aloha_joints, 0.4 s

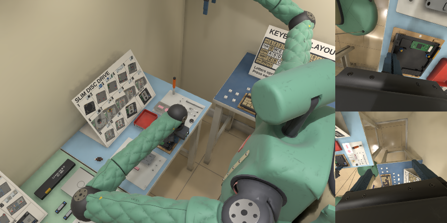R joints -27 88 54 105 95 -116 14, 543 -718 1226, 0 0 -100, 0 -100 0, 110. L joints 69 14 -93 122 -113 93 11, 458 -155 831, 1 -1 -100, 99 -12 1, 2. Torso joints 671. Camera 174 535 1978, 27 -57 -78, -90 -44 0
[1.198, 0.246, -1.627, 2.126, -1.973, 1.630, 0.186, 0.02, -0.472, 1.528, 0.940, 1.827, 1.651, -2.028, 0.246, 1.00, 0.671]

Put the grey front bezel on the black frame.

[1.195, 0.247, -1.631, 2.122, -1.979, 1.626, 0.183, 0.03, -0.473, 1.528, 0.940, 1.827, 1.651, -2.028, 0.246, 1.00, 0.671]
